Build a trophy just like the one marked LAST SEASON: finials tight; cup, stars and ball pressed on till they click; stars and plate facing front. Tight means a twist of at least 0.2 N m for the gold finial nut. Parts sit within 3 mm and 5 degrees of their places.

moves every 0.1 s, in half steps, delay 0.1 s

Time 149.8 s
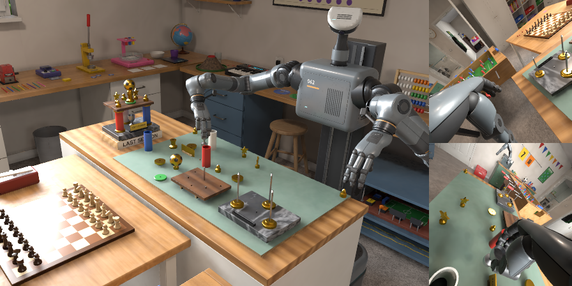C524 R491668654500600497525497403025t518525623i526569624m506565625r487540559e541636741 L610640512501600501573499568096t517513622i529394623m506393625r482393621e694646555

R533454416499496498500
R536470409500494500500t501523493i499491498m500486494r500501499
R540486404498494501500t501526491i499490497m500485493r500501499
R540496401498494501500t502529490i499488497m500483493r500501499
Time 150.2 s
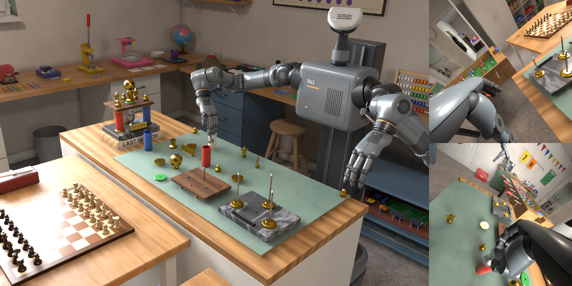C524 R498657636501600498529498404025t517525623i526569624m506565625r487541558e531633733 L610640512501600501573499568096t517513622i529394623m506393625r482393621e694646555

R541502399498494501500r500501499
R541506399497494499500m500483492
R541506399497494499500
R542506397498494501500
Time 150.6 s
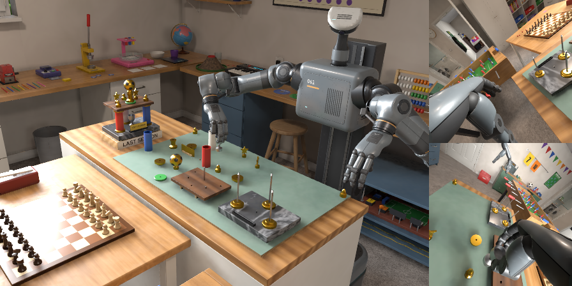C524 R509657610501600498535498406025t517526623i525568624m506565625r486543556e520635713 L610640512501600501573499568096t517513622i529394623m506393625r482393621e694646555

R542506397498494501500
R541506399497494499500
R542506397497494499500
R542506397498494501500
